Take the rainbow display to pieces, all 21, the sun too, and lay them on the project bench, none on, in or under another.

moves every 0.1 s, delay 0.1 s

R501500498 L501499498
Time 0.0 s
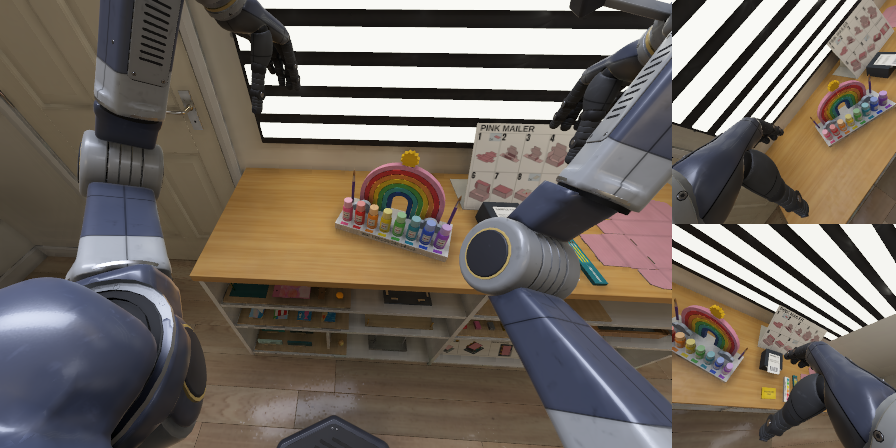C546 R588547344500600500538500592096t515488623i521606624m504606625r487607622l472604602e553562295 L473540368500600500462500408096t515512623i521394624m504394625r487393622l472396602e422551326

B503499503
B511497512
R501500500 B521495523
B531493533
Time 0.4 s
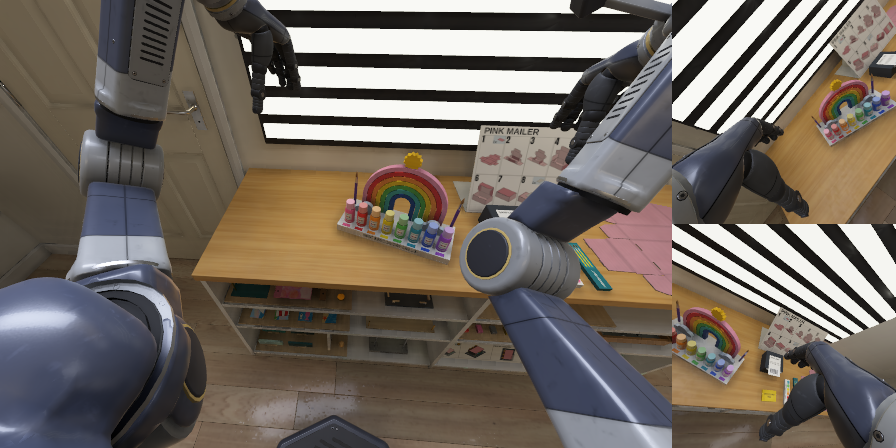C546 R588546344501600500538499592096t515488623i521606624m504606625r487607622l472604602e554562295 L473539368500600500462500408096t515512623i521394624m504394625r487393622l472396602e423552328

B540491541
B546490548
B548490551
B548490552
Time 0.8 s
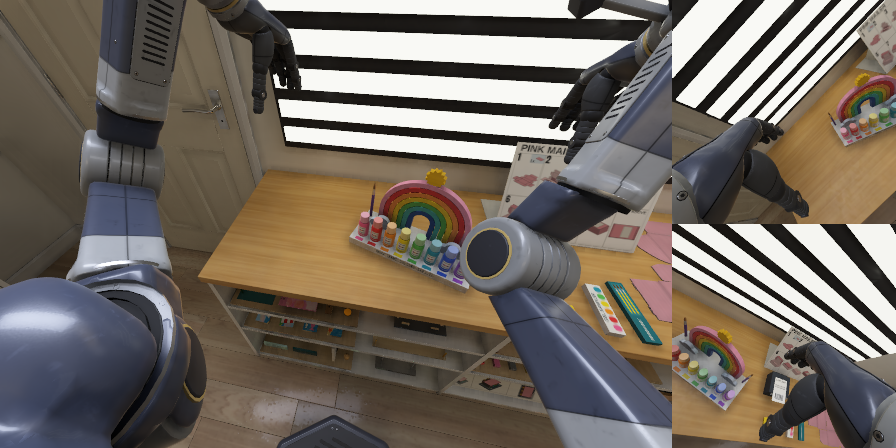C546 R588547344500600500538500592096t515488623i521606624m504606625r487607622l472604602e553562292 L473540368500600500462500408096t515512623i521394624m504394625r487393622l472396602e423551326

B547490550
B542490545
B535492538
B527494528
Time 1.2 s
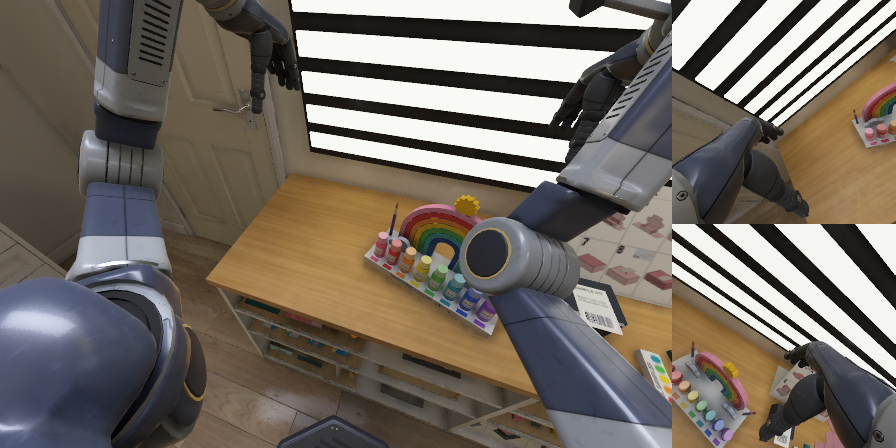C546 R588547344500600500538500592096t515488623i521606624m504606625r487607622l472604602e552562292 L473540367500600499462500408096t515512623i521394624m504394625r487393622l472396602e422551325

B517496518
R499498496
L499498496
hold
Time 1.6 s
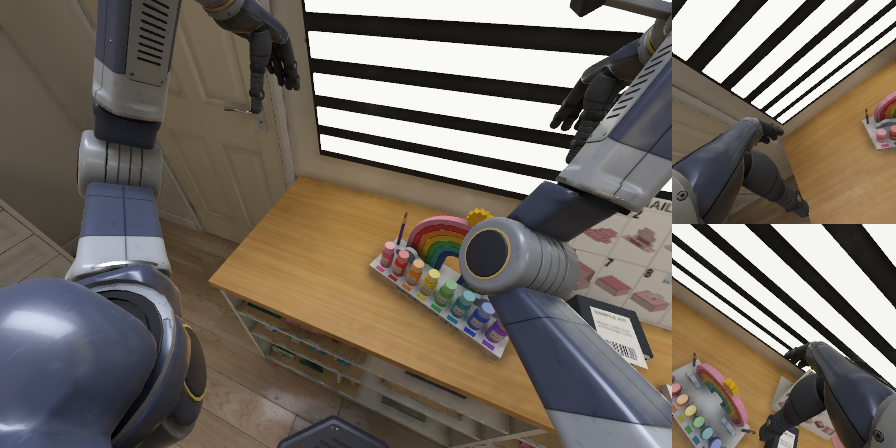C546 R587547343500600500538500592096t515488623i521606624m504606625r487607622l472604602e552562294 L473540367500600500462500408096t515512623i521394624m504394625r487393622l472396602e422551325

hold
hold
hold
hold
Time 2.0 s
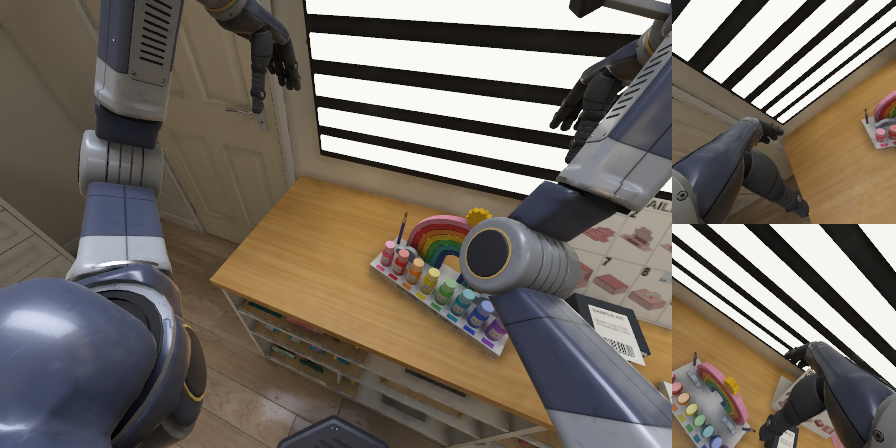C546 R588547344500600500538500592096t515488623i521606624m504606625r487607622l472604602e553562295 L473540368500600500462500408096t515512623i521394624m504394625r487393622l472396602e422551326

hold
R500499497
Lm500502500
Li498500500m500519499r500511501l500502501
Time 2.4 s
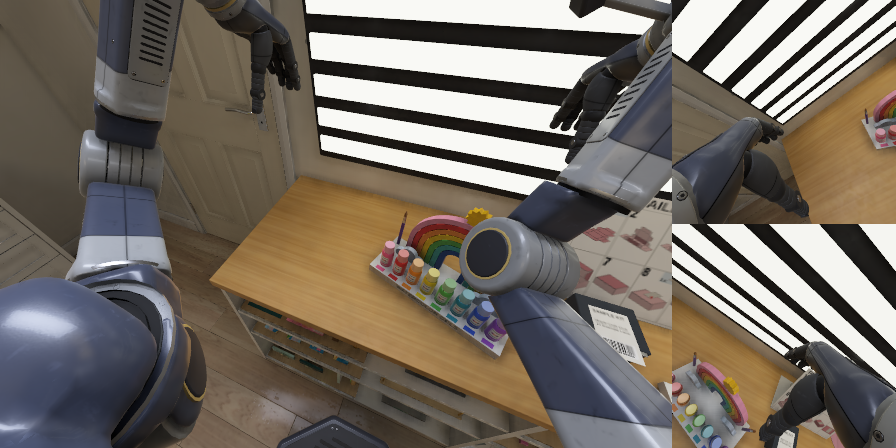C546 R588547344501600500538500592096t515488623i521606624m504606625r487607622l472604602e553562295 L473540368500600500462500408096t515512623i521394624m504394625r487393622l472396602e422551327

Li496500500m500544485r500542494l502524507
Li495500500m501554462r502563467l506554496
Lm502540457r503550448l507560468
Li498500500m502517470l505537455
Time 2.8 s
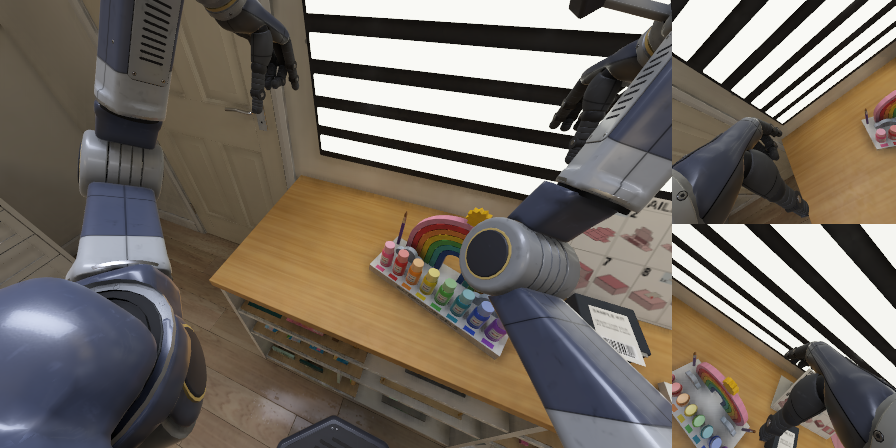C546 R588547344500600500538500592096t515488623i521606624m504606625r487607622l472604602e553562295 L473540368500600500462500408076t515512623i517395624m505448598r489451601l476439605e422551326

Lm501504488l501510466
Lm500501494l500500486
Lm500500495r500499495l500499494
Rm500498500
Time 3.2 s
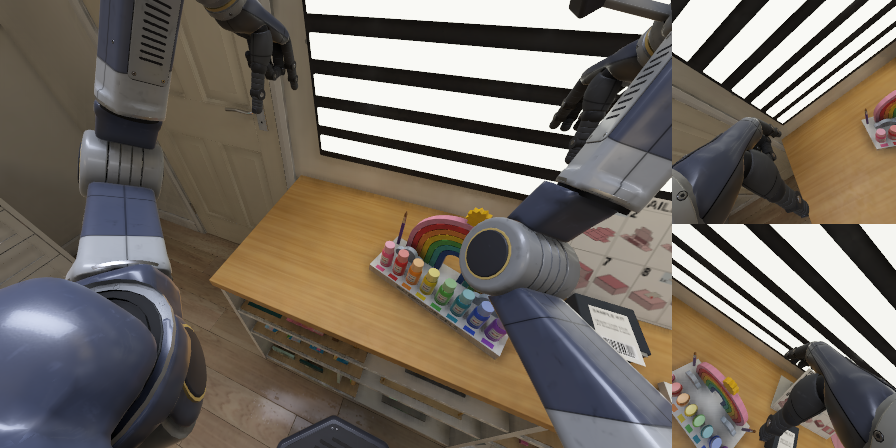C546 R588547344501600500538500592096t515488623i521606624m504606625r487607622l472604602e553562295 L473540368500600500462500408072t515512623i515395624m506457577r490461570l478462563e422551326

Ri498500500m500481499r500489501l500498501
Ri496500500m500456485r500458494l502476507
Ri495500500m502445462r502437467l506446496
Rm502460457r503451448l507440468
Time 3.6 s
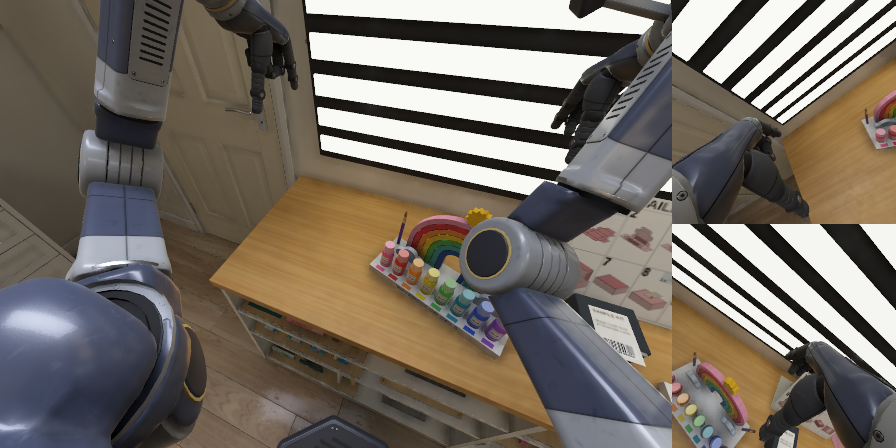C546 R588547344501600500538500592085t515488623i518605624m504571617r487576620l473588608e553562295 L473540368500600500462500408072t515512623i515394624m506457574r490460566l479461560e422551326

Ri498500500m502484470l505463455
Rm501496488l501490466
Rm500499494l500500486
Rt500501500i500499500m500500495r500500495l500501494 Lt500499500i500501500
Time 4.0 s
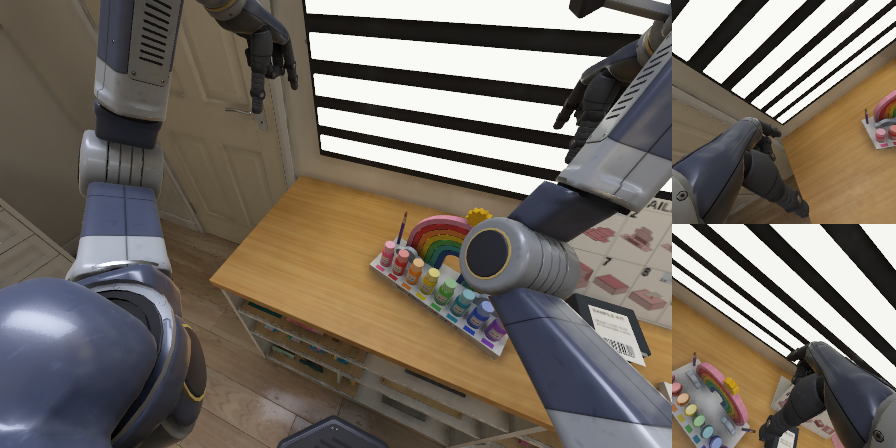C546 R588547344501600500538500592071t515488623i515605624m506543579r490540571l478538564e553562295 L473540368500600500462500408072t515512623i515394624m506457574r490460566l479461560e422551326

R502505497501501501500t500509501i500491501 L504504499499500499500t500491502i500509502e499502500
R505513494503502504500t500514501i500488501e491509499 L510511501498501497500t500487501i500512501e496505498
R509524490505503505500t500514499i500485495e482515499 L517522504498501495500t500486499i500515496e490509496
R513535485505503505500t500512493i500486489e477520497 L524533506498501494500t500489495i500512492e488511495
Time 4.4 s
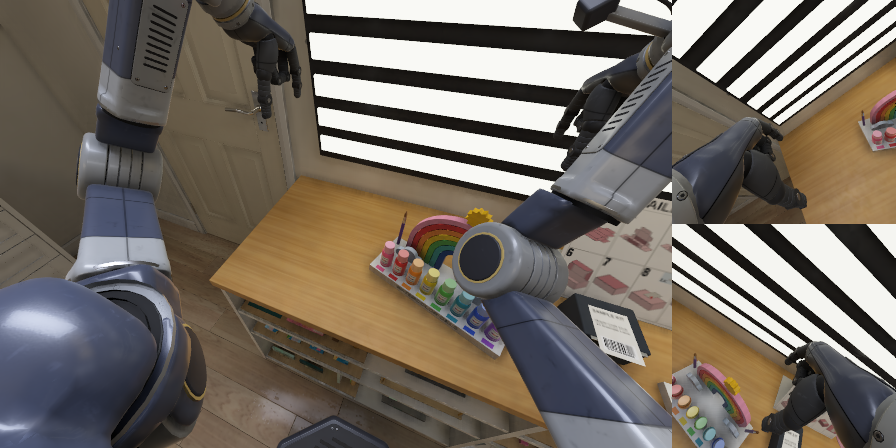C546 R589551343497600503540499591055t515499624i515594625m506544574r490540566l479539560e551564295 L476543369503600498461499408055t515501625i515406625m506457574r490460566l479461560e421552326

R515538483505504506500t500513485i500486483e476517496 L527538507497501493500t500489488i501513483e492516498
R515536484505505507500t501510485i501489488e478511496 L527538507496501492500t501489484i501511486e503525501
R514532485507506508500t501511489i501490494e481506496 L526537507494501489500t501490488i501510492e507533503
R514531484509507510500t501511495i501491499e487508496 L526537509493502486500t501488493i501510498
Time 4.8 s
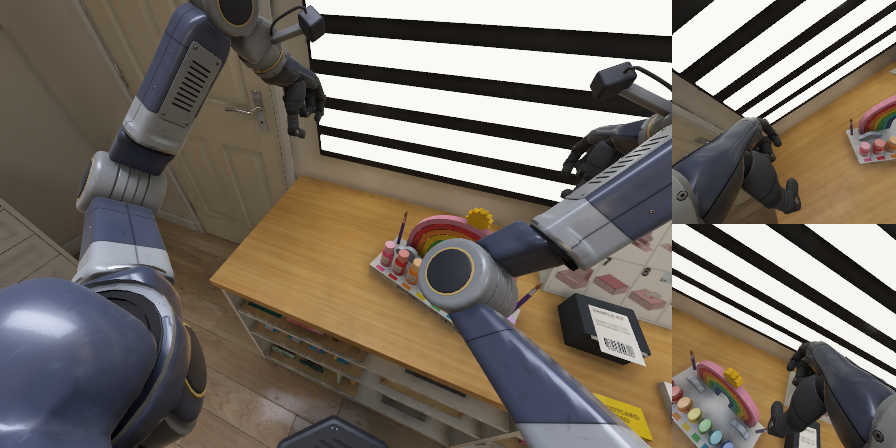C546 R595567337487598512547495588030t516515609i516575608m506544574r490540566l479539560e541571293 L488559372514599492459498409031t516486610i516424608m506457574r490460566l479461560e419560325

R514532483510507511500t501510498i501495500e495514496 L526539509492502485500t500490498i500505500
R515535482510507512500t500502500i500497500e500517497 L527541509492502484500t500496499i500504500e516547498
R517537481510508512500t500499500e502516497 L528542510493502485500i500502500
R518540481510508512500t500499500i500499500 L528543510493502486500t500501500
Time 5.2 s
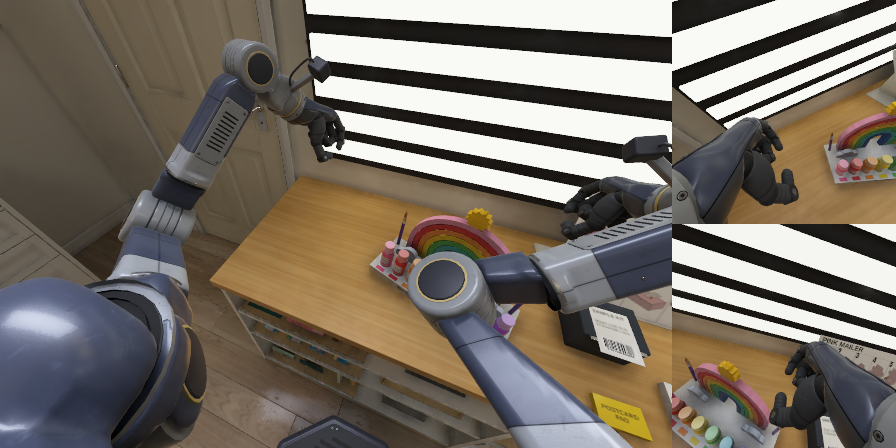C546 R601581331472592528557492582017t517524606i517569608m506544574r490540566l479539560e538576291 L500577377535591480456497410017t517476607i517431608m506457574r490460566l479461560e423578325

R518541480510508512500 L529543510494502487500t500497500
R518542479511508512500t500503499i501495498m500500499r500500499l500500499 L529543509494502487500t500499499i500502499l500500499
R517542480511508512500t500503500i500499500m500500501r500501500e509512497 L529543509493501487500t501495498i501506498m500500498r500500498l500500498
R515540481510508512500t500504499i500497499m500500499r500500499e510509498 L529543509493501486500t500499500i500501500m500500501r500500499l501500500
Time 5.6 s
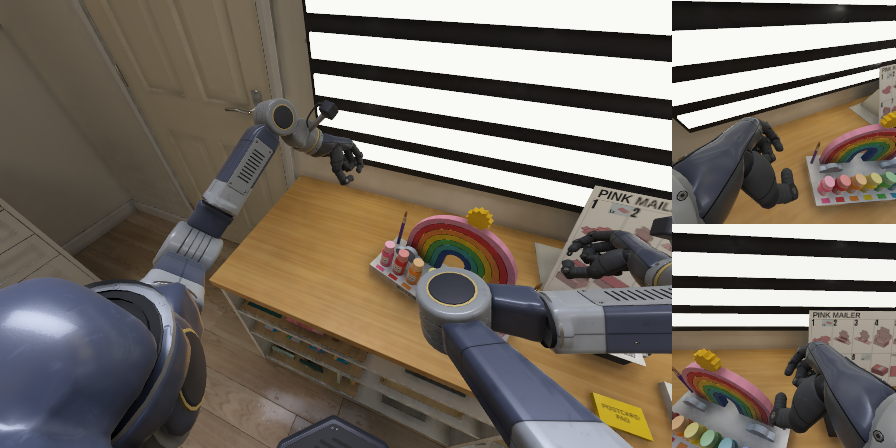C546 R608599323461580546568491573015t517525606i518566607m506544573r490540566l478539559e540583290 L513595381552580469452497412015t517475606i517433607m506457574r490460566l478461559e431594322

R513536483510508512500t500501501i499502501m500500501r500500501 L528542509493502484500t501496499i501503499m500500499r500500498l501500499
R512533486510508512500l501500501e513514496 L526541508492502484500t500501501i499497501m500500501r500500501l500500501
R511531488510507511500i500502501 L526539507493502486500
R509530489509506510500 L526536506494501488500i499497501
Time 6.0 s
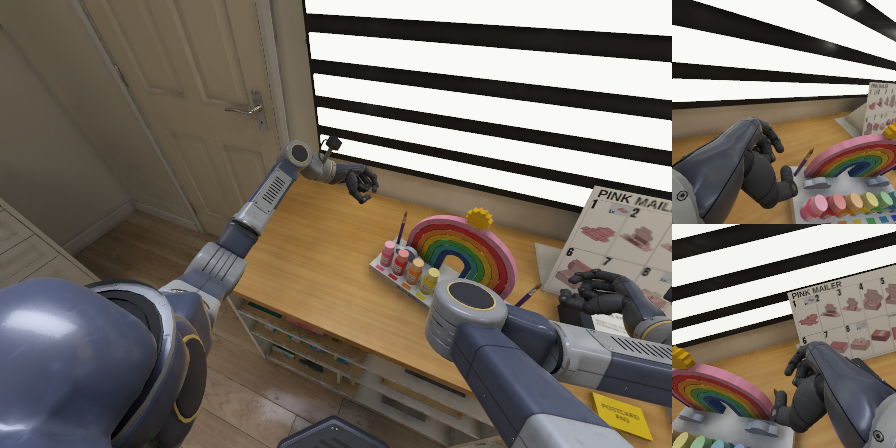C546 R613614318454564562577494563013t517527607i517567608m506544574r490540567l479539560e545588289 L525613385567562459449498414012t517473606i518434607m506457573r490460565l479461559e441604318

R506532492507505509500r500500499 L528535503495500491500
R504537497506505508500 L531536499497500493500
R499533505505504506500e500505497 L528530494498501494500
R493521511505504505500 L521519491498501495500
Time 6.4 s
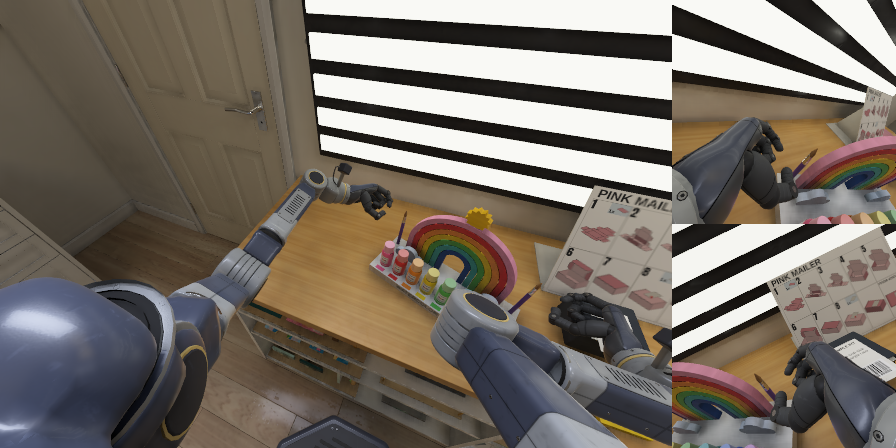C546 R616629316451550572582499557014t517526607i517568608m506544574r490540566l479539560e549593287 L538629386574550454447499415014t517474606i517432607m506457574r490460566l478461560e452608317

R492508510503503504500 L512508492498500496500
R495502504 L504502495
R499499500500500500500
hold
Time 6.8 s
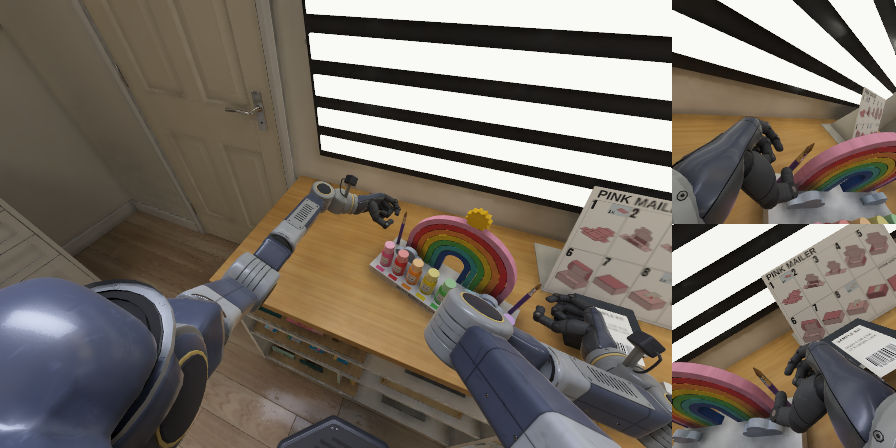C546 R614633320452545575584500554014t517526607i517568608m506544574r490540566l479539560e547593287 L543633384576545452447500415014t517474606i517432607m506457574r490460566l478461560e457610316

L500499499
hold
hold
R499499498 L500498498
hold
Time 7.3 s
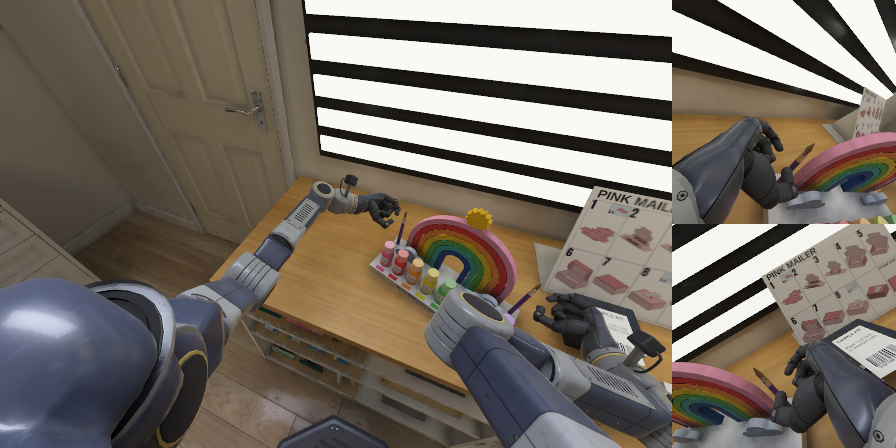C546 R614633319452545575584500554014t517526607i517568608m506544574r490540566l479539560e547593287 L543633384575545452447500415014t517474606i517432607m506457574r490460566l478461560e457610316

R500499499
hold
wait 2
Re493517491
R500500498e487532481
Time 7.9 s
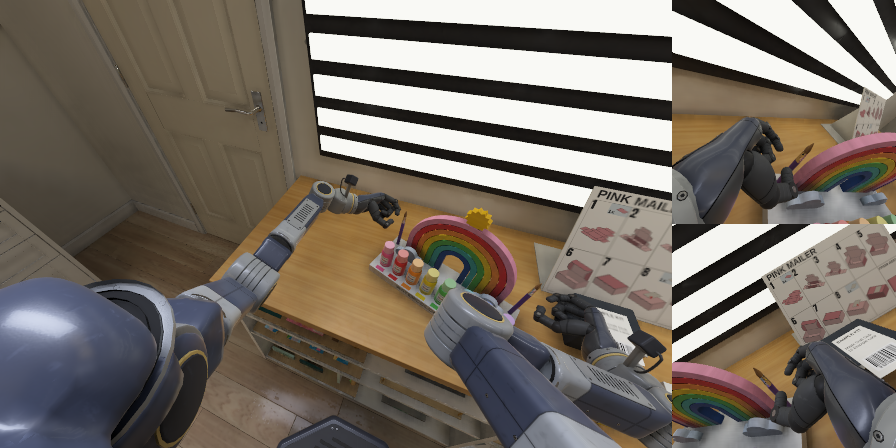C546 R614632319452545575584500554014t517526607i517568608m506544574r490540566l479539560e547593287 L543633384575545452447500415014t517474606i517432607m506457574r490460566l478461560e457610316

Re487536475
Re489535472
Re492534470
Re495532468
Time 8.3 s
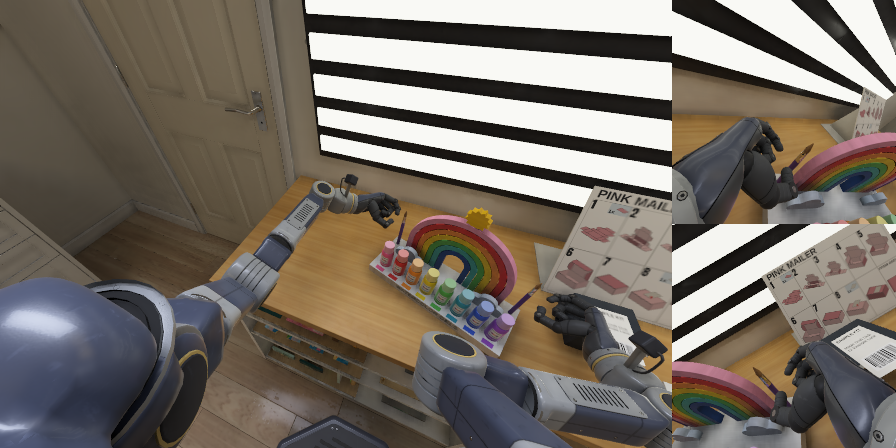C546 R614632319451546575584500555014t517526607i517568608m506544574r490540566l479539560e542607277 L543632384575545452447500415014t517474606i517432607m506457574r490460566l478461560e457610316

Re498530466
R501500499e501528464
Re503526463
Re505523463
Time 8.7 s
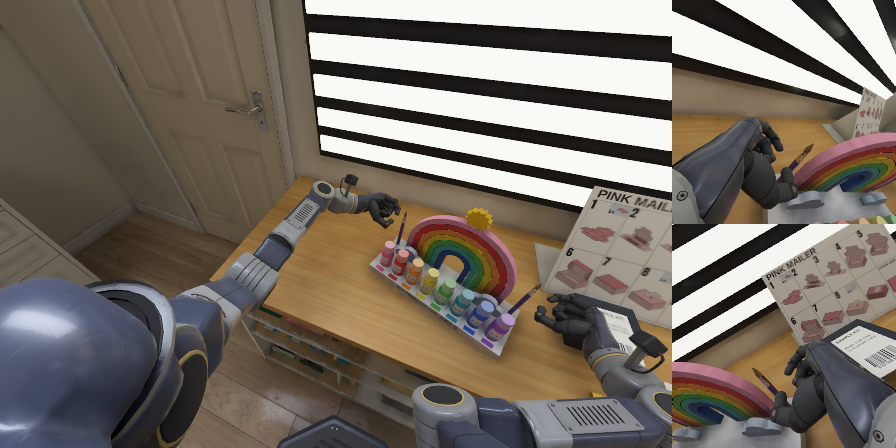C546 R614632319451546574584500555014t517526607i517568608m506544574r490540566l479539560e541621262 L543633384575545452447500415014t517474606i517432607m506457574r490460566l478461560e457610316

Re508520463
R500499498e510517464
Re511514467
Re511511471
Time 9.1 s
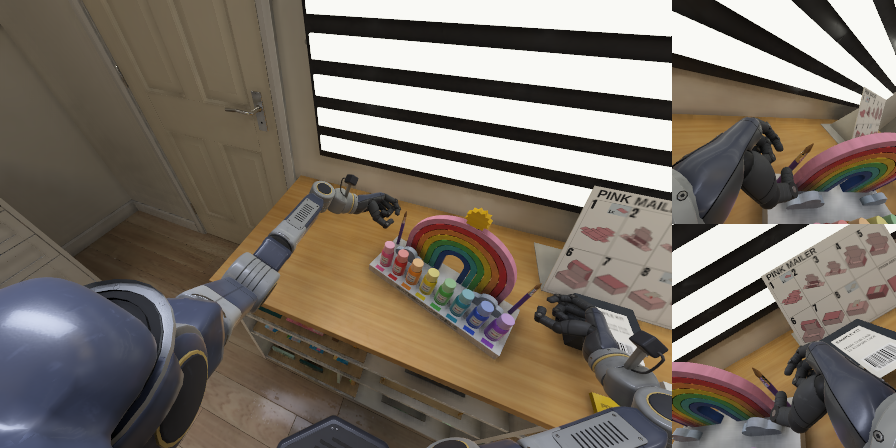C546 R613632319451545574584500555014t517526607i517568608m506544574r490540566l479539560e545629246 L543633384575545452447500415014t517474606i517432607m506457574r490460566l478461560e457610316

R500500499500501500500
hold
hold
L499499499
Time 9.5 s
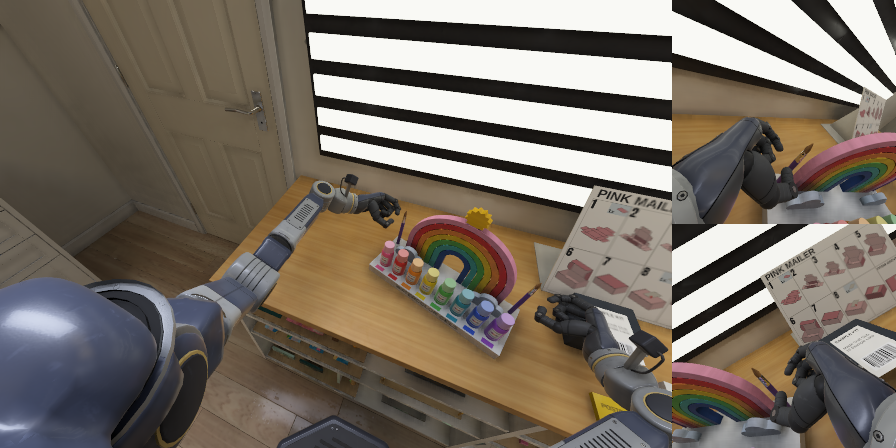C546 R613632319452545575584500554014t517526607i517568608m506544574r490540566l479539560e548632238 L543632384575545452447500415014t517474606i517432607m506457574r490460566l478461560e457610316

hold
R499499500
R497501504 L501501498
R494503508 L503503497501499500500
R493505510 L507504494
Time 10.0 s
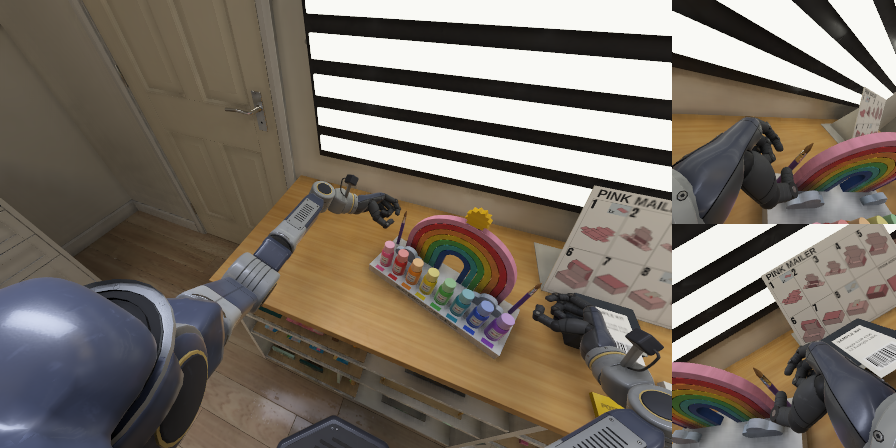C546 R613633321452545575584500554014t517526607i517568608m506544574r490540566l479539560e547632238 L543633384576545453447500415014t517474606i517432607m506457574r490460566l478461560e457610316

R492506510t500505500i500496500 L510505492t500496500i500504500
R492507510i500495500 L511506491t500495500
R493506510i501495500 L510506492i500505500e503500500
R496504506i501495500 L506504494i501505500
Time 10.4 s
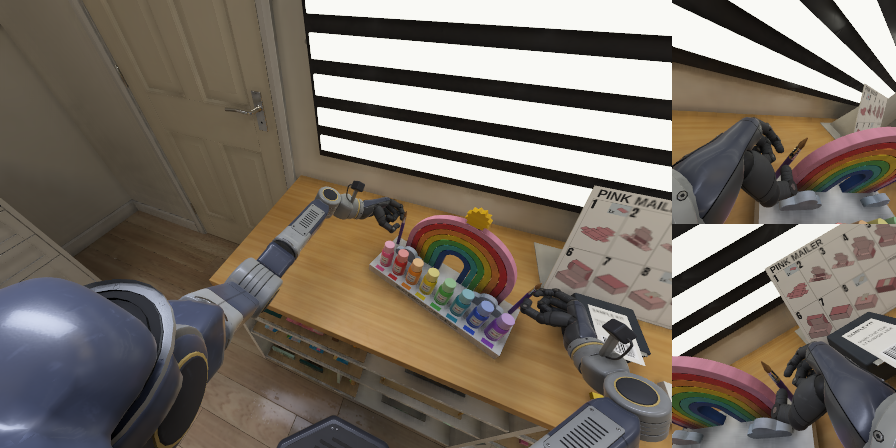C546 R609636326452545575584500554008t517531607i518564608m506544574r490540566l479539560e546633237 L548635381576546453447501415009t517470606i518436608m506457574r490460566l478461560e458612314

Rt501501500i501495500 Lt500499500i500505500
Rt500502500i500495500 L500499499t501498500i501505500
Rt500503500i500495500 Lt500497500i500505500
Rt500504500i500495500 Lt500497500i500505500
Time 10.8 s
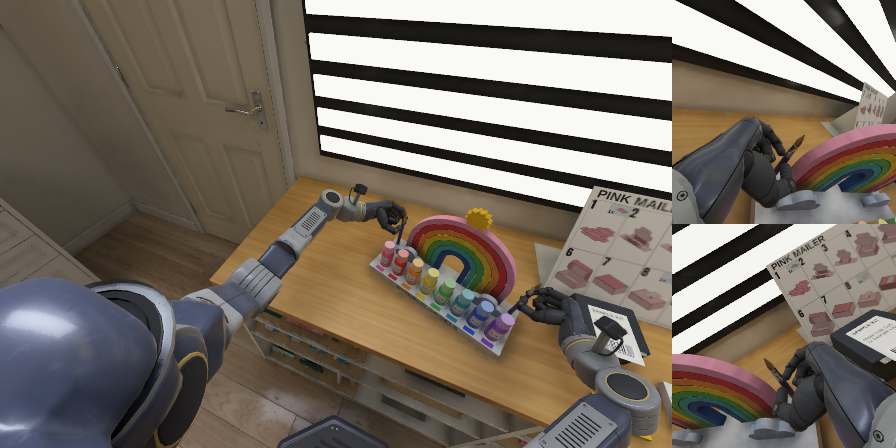C546 R609637327452545575584500554003t517533607i518558608m506544574r490540566l479539560e546633236 L549636380576546453447501415003t518468606i518441608m506457574r490460566l478461560e458612314

R499499499t500504499i500494499 Lt500497500i501505500
Rt500500499i500498499 Lt500497500i500503500
Rt501502497i501497497m500500498r500500499l500500498 Lt500500499i500502499
Rt501505497i501495496m500500497r500500497l500500497 Lt501497497i501504497m500500498r500499498l501500498
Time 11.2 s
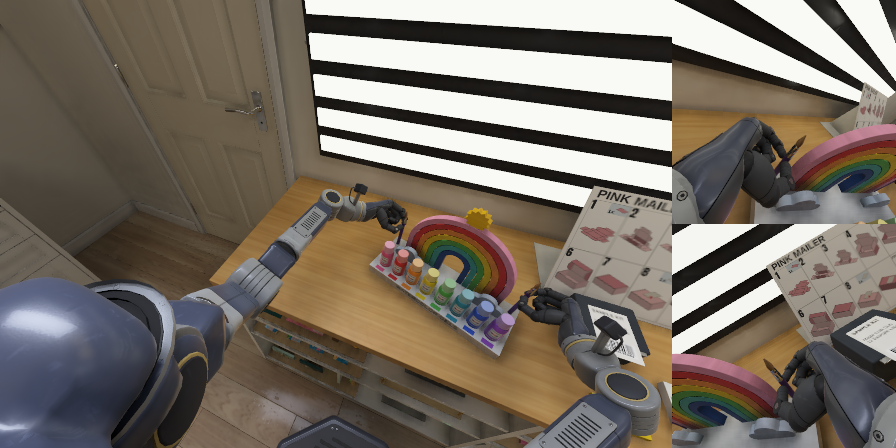C546 R609636327452545575584500554001t517534607i519555609m506543574r490540566l479539560e546633236 L549636380576546453447501415000t517465607i519445609m506457574r490460566l478461560e458612314

Rt501506497m500500497 Lt501495496i501506495m500500497r500500497
R500498499t500506497i501494497m500500497r500500497l501500497 L499498499i501505496m500500497l501500497
R500491499m500500497r500500497 L499490499t500493497i501507497m500500497r500500497
R499481499500500499500t501506498m500500497r500500497l501501498 L500481498500500501500m500500497r500500497l501500497
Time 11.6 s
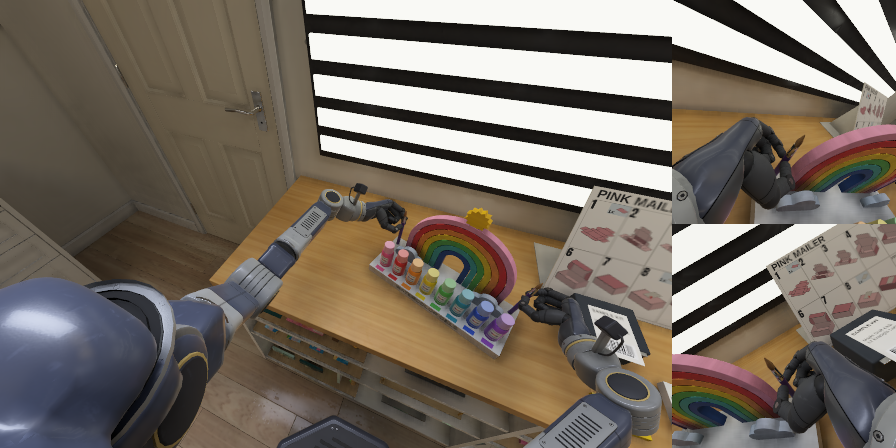C546 R609636327452545575584500554000t517535606i519555607m506544570r490540562l479539556e546633236 L549636380576546453447500415000t518466606i519445608m506457571r490460563l479461557e458612314

R499473500497501498500m500500497r500500497l500500498 L500472498502500504500t500495498i501506497m500500497r500500497
R499470499492502497500 L498468498504499507500i501505497m500500497r500500497l500500498
R500476491488504496500i501494497m500500497r500501497l500500498 L491473494505498510500t501495498m500500497r500500497l500500498
R501486484486505495500 L484482488506498512500i501506496m500500497
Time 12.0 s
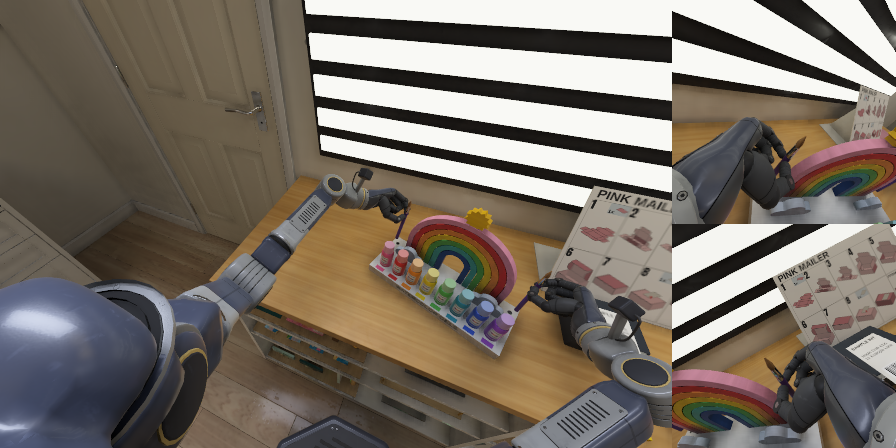C546 R609625326455553572585501552000t518535606i519555608m506544567r491540559l479539554e546631242 L548625380573553456448500414000t517466606i519445608m506457567r491460559l479461554e455610316

R501495481484506494500m500500497l500501498 L481492485508498515500t501494497m500500497r499499498l500499498
R501502482483506494500 L482501484508498516500m500499498e480499499
R502507482483506494500m500501498r499501499l500501499 L481507484508498516500t501493497
R502510480483506494500 L478509483508498517500m500499499r500499499l500499499
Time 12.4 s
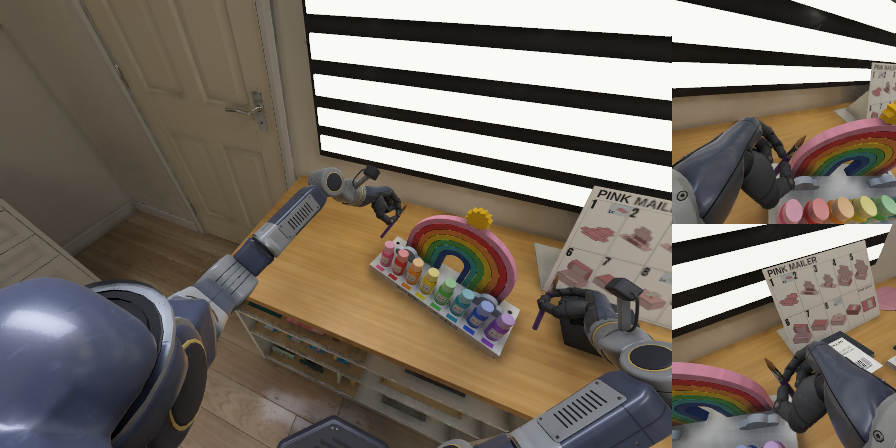C546 R610625318467572561590505543000t518535606i519555608m506544564r491541557l479540552e546630245 L540623374560572466452498412000t518466606i519445608m507456563r490459557l479460552e446610315

R501512478483506494500 L476511481509498517500
R502514476483506494500r500502499l500501499 L474514480509498517500
R503514476483506494500 L475515480508498516500i501507496r500498499l500499500
R502515478482506494500 L477515482508498516500
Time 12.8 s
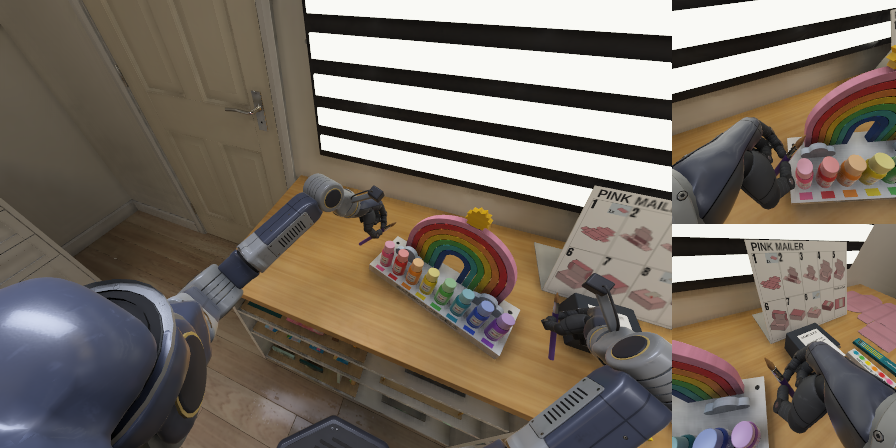C546 R612631308480588543594506533000t518535606i519555608m506545563r490542556l478541551e546631242 L528629367541589478456498410000t518466607i519445608m507455563r490459556l478459551e438612311

R501515481482506494500 L479515483508498517500
R501515483483506494500 L481515484508498517500e493501495
R502519483484506495500 L482520485507498515500
R502524482486505495500 L482526485507498513500
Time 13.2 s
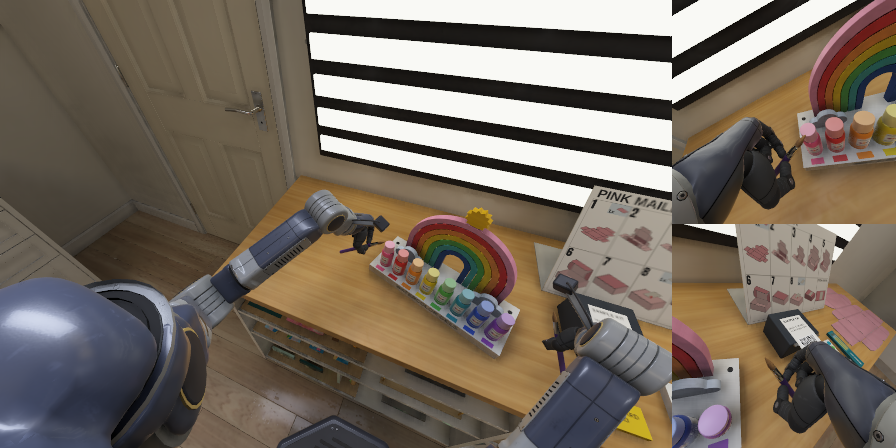C546 R613638299492598520597504522000t518535606i519555608m506545563r490543556l478542551e546632239 L519637360518598490460499408000t518466607i519445608m507455563r490457556l478458551e435615306

R500529489486504495500 L489532489506498513500
R500531496487504495500 L497535494506499512500
R500533500492503497500 L500536498504499508500e504506494
R500533500 L500534499e501506492
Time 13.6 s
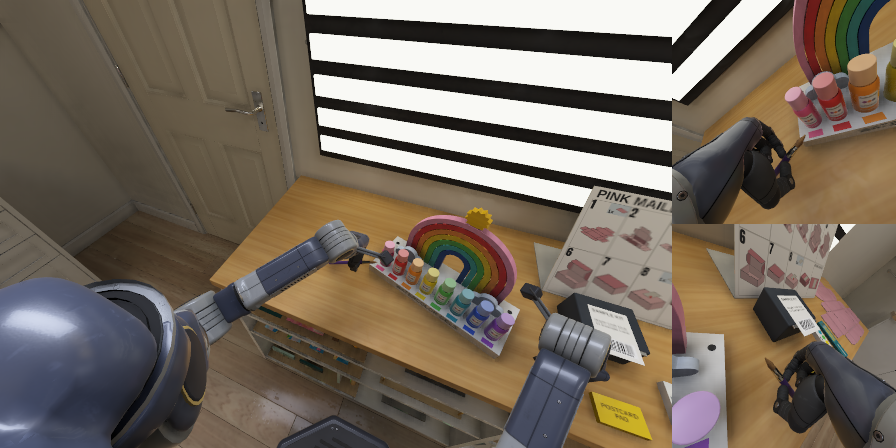C546 R614651295500600501599500515000t518535606i519555608m506545563r490543556l478542551e546633233 L514651357501600499462500407000t518466607i519445608m507455563r490457556l478458551e435619300

R499529499 L500528499
R499523499t500504498i501495497 L500522499t500495497i501505497
R500513499t500501499i500498499 L499513499t500498499i500502499
R500505499t500499500i500501500 L500505499t500501500i500499500
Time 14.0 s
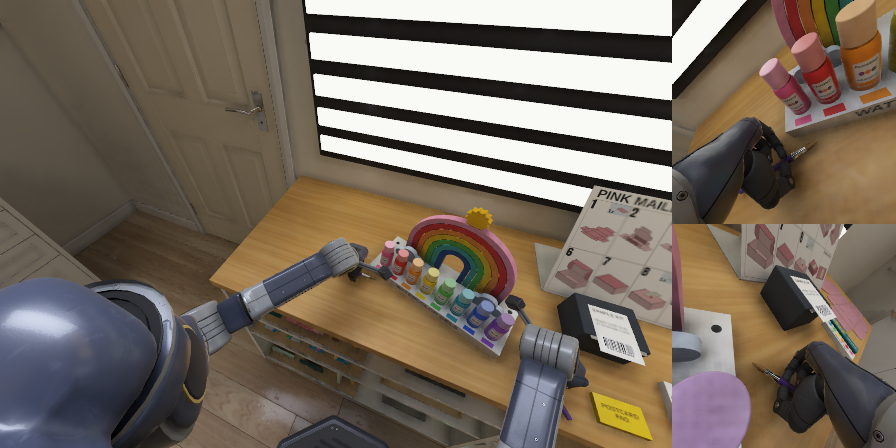C546 R614663295500600500599500515000t517535606i519555608m506545563r490543556l478542551e548634227 L514662357500600500463500407000t518466606i519445608m507455563r490457556l478458551e435622297

Rt500498500i500502500 L500503499t500502500i500498500
Rt500496501i499504500 Lt500505501i499496500
Rt500495501i499505501 Lt500505500i499495500
Rt500495500i499509501m500499505r500498504l500498504 Lt500506502i499490501m500501505r500502504l501502502
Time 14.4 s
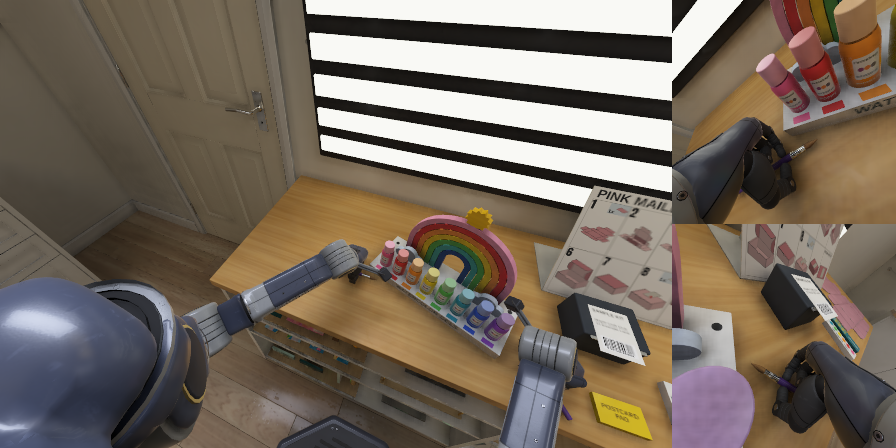C546 R614663295500600501599500515003t517532606i519557607m506545563r490543556l478542551e548634226 L514663357500600500463500407004t518469606i519443607m507455563r490457556l478458551e435622296

Rt500495501i499509501m500498507r500499504l500499503 Lt500504500i499491501m500502507r500501504l500501503
R500500499t500496500i499508501m500499508r500498507l501498505 L500499499i499492501m500502507r500502507l500502505
R500493499i499505501m500500506r500499504 L500493499m500500506
R500483499t500501500i500499500m500501504r500499505l501499505 L500485499t500499500i500501500m500499505r500501506l501501505
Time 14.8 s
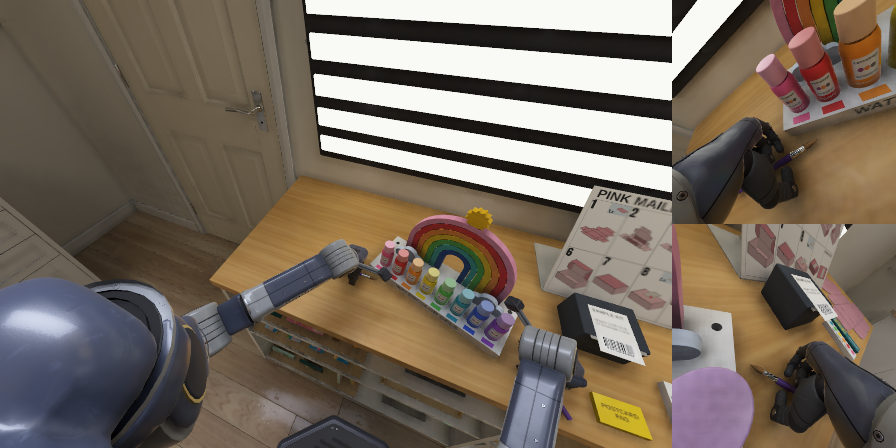C546 R614663295500600500599500515012t517527606i518566607m506543571r490541562l479540555e548634226 L514663357500600500463500407013t518473606i517434608m507458570r490459562l478460555e435622296

R500470500t500508498i501491497m500500501r500500502l500500502 L500475500t500492498i501509497m500499501r500500501l501500502
R499463499t501515494i503485493m500500497r500500498l500501499 L500468499t501486494i503515493m500500497r500499498l501499499
R499467499t500501500i500499500m500500501r500500501l500500501 L499471499t500498500i500501500m500500501r500500501l500500501e499490514
R500477499i499506503 L500480499t500504502i499495503
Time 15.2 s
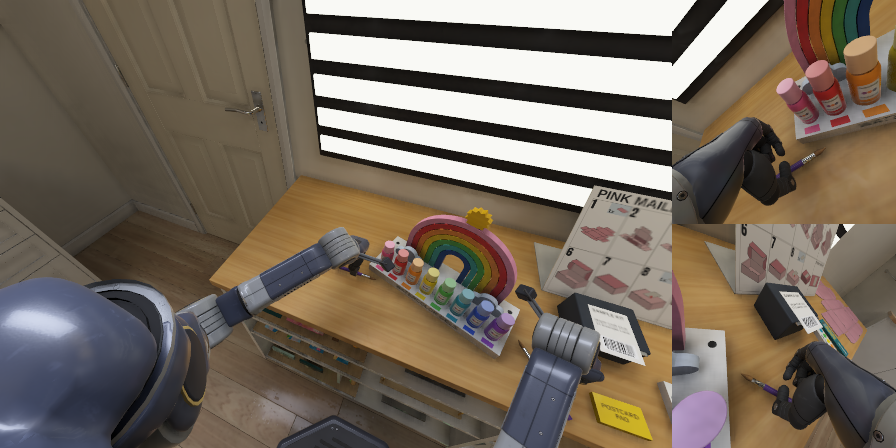C546 R614650295500600501599500515000t518537603i519556603m507543571r490541563l479540557e546633232 L514652357500600500463500407000t518464603i519444604m507457571r490459563l479460557e435620299

R500489499 L500490499m500500502
Rr500500501l500500501 Lm500500501
R500499499t500499501
hold
hold
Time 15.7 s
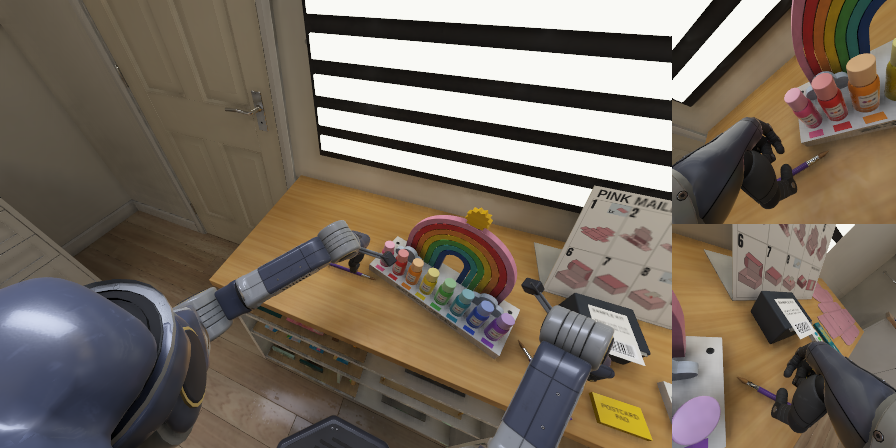C546 R614646295500600500599500515008t517530606i518564607m507543574r490540566l478539559e546633236 L514648357500600500463500407008t518470606i518437608m507457574r490460566l479461559e435618302

hold
L500500500
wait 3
Lt500501501i500498502
Lt500507509i499490511m499499511
Lt501519517i500474517m498488532
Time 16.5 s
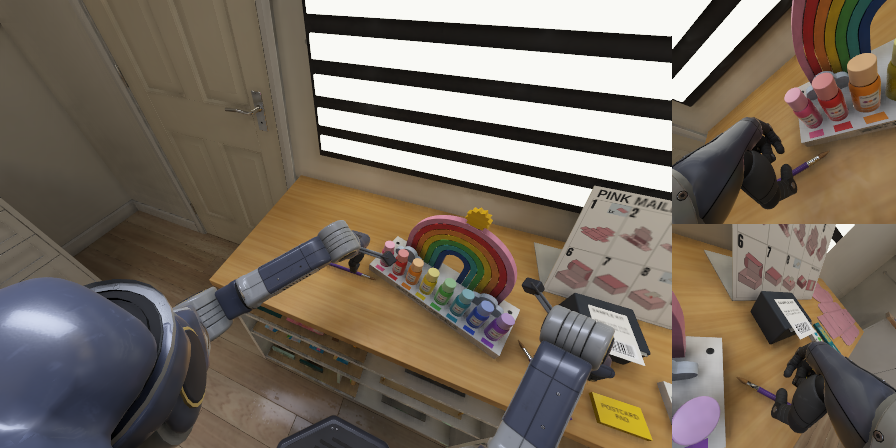C546 R614646295500600500599500515008t517530607i518564607m507543574r490540566l478539559e546632236 L514649357500600500463500407008t518470606i518436608m507457574r490460566l479461559e435618302

Lt500531516i504468514m499458547
Lt498532507i504473504m501446537
Lt498522500i505487499m502452516
Lt498511498i504493498m501473501
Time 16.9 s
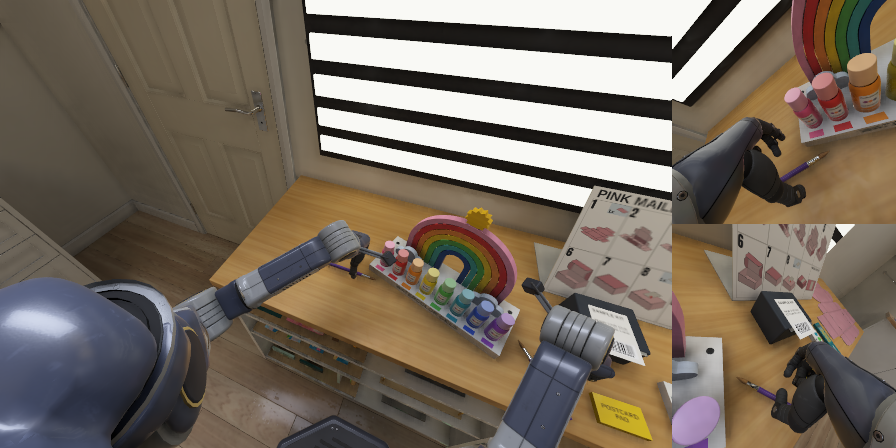C546 R614646295500600500599500515008t517530607i518564607m507543574r490540566l478539559e546633236 L514649357500600500463500407075t518501625i520402626m505420624r490460566l479461559e435618302

Lm500489499
Lt499502500
Ri500500501 Li500499500
Rt501497505i499505507m499500506
Rt500485515i498518516m499506525
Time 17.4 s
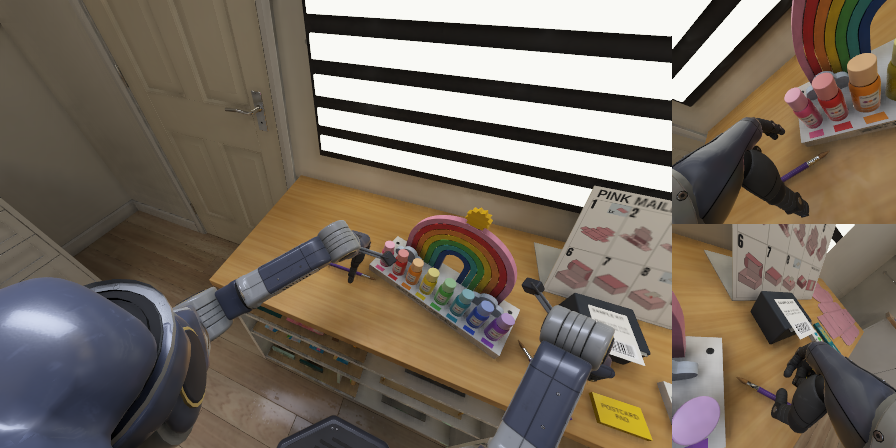C546 R614646295500600500599500515008t517530607i518564608m507543574r490540566l478539559e546633236 L514649357500600500463500407096t515512623i524394624m506394625r490460566l479461559e435618302

Rt500472517i502531516m498530544
Rt499467511i505530508m502554542
Rt499474502i504517500m503551525
Rt498486499m500532507
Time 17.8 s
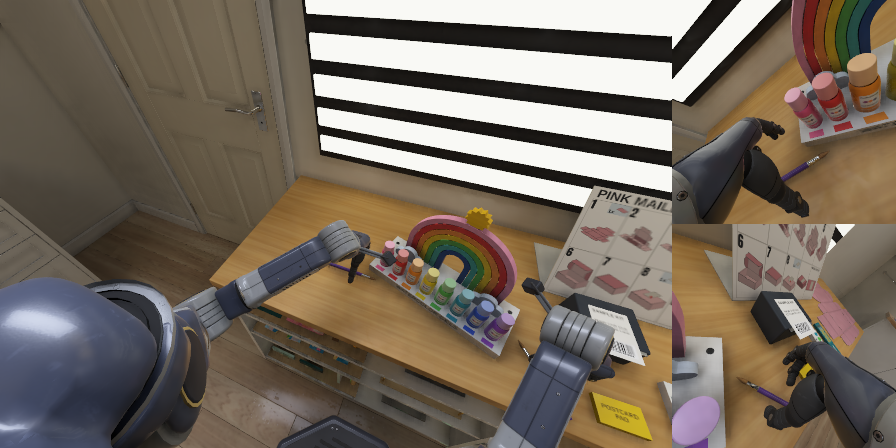C546 R614646295500600500599500515066t518503625i520597626m506570620r490540566l478539559e546633236 L514649357500600500463500407096t515512623i524394624m506394625r490460566l479461559e435618302

Rt498493498i502504499m500516500
hold
hold
Le505506494
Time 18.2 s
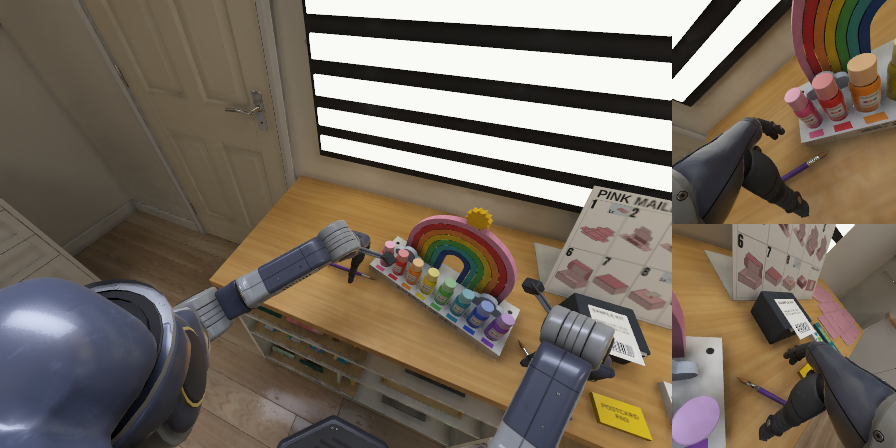C546 R614646295500600500599500515096t515488623i524606624m507605626r490540566l478539559e546632236 L514649357500600500463500407096t515512623i524394624m506394625r490460566l479461559e435618302

Le513514485
Le518517480
Le520516480
Le520514481
